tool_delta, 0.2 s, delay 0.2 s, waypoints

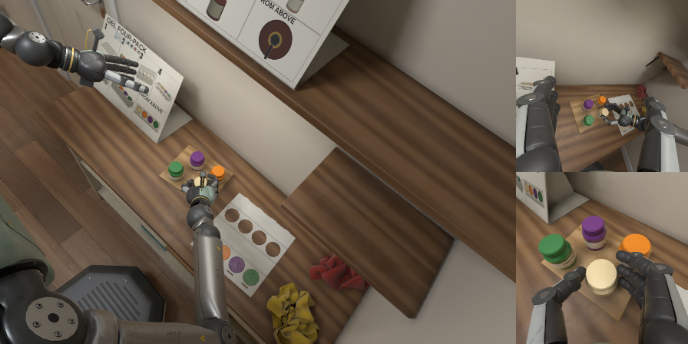R -24 1030 533, -5 60 80, 100 -2 7, 44, tips 0 -32 145, 23 29 147, 0 29 147, -23 31 147. L -219 695 664, 87 46 20, 41 -42 -81, 126, tips 0 76 145, 23 -74 147, 0 -74 147, -23 -74 147. Base. Camera 1105, 15 86 50, 98 -17 0

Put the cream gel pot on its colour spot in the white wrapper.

R503499498500500500484t500513496i500496499m500496499r500494499 L500499501499500500500 B500500500
